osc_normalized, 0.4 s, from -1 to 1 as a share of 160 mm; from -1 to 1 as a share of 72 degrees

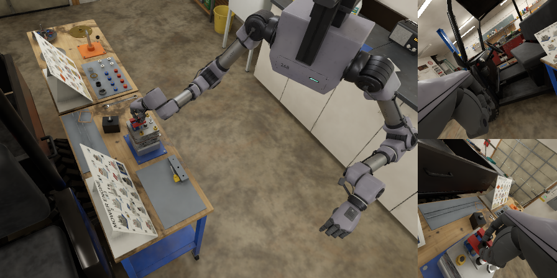R 427 -549 223, 0 0 -100, -5 -100 0, 4, tips 15 33 124, 22 60 125, 5 45 63, -12 43 56, -28 40 51. L 435 359 280, 32 -14 -94, -94 9 -34, 0, tips 21 -44 80, 20 -47 125, 5 -44 74, -11 -40 66, -27 -37 60. Base. Camera 1036 167 1256, -55 -30 -78, -57 81 9

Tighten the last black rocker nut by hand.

[0.009, -0.004, -0.002, 0.003, 0.001, 0.092, 0.82, -0.003, -0.030, 0.001, 0.002, 0.021, -0.001, 0.000, -0.009, 0.038, -0.001, -0.013, 0.028, -0.001, -0.010, 0.025, 0.000, 0.000, 0.000, 0.000, 0.000, 0.000, 1.00, 0.000, 0.000, 0.000, 0.000, 0.000, 0.000, 0.000, 0.000, 0.000, 0.000, 0.000, 0.000, 0.000, 0.000, 0.000, 0.000, 0.000, 0.000]
